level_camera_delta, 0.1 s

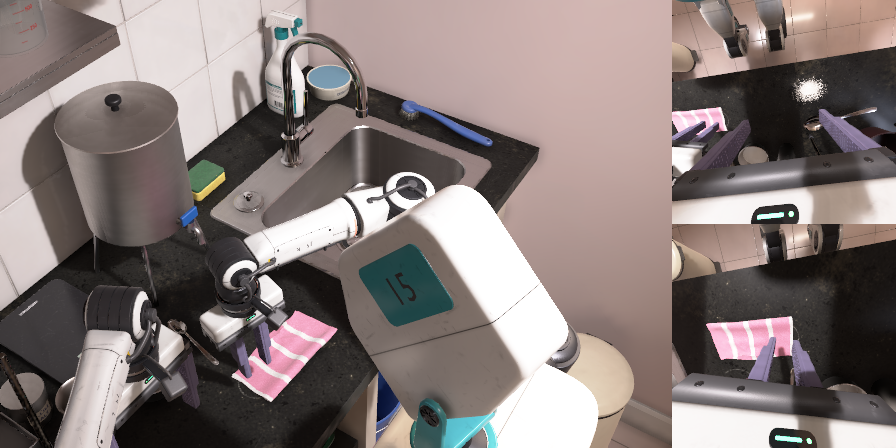R -154 1086 794, 4 100 4, -77 6 -64, 30. L -260 944 571, 0 100 0, -55 0 -83, 128. Camera 1971, -1 69 72, 100 1 0

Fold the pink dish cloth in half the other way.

R490501491500476499500 L500500500
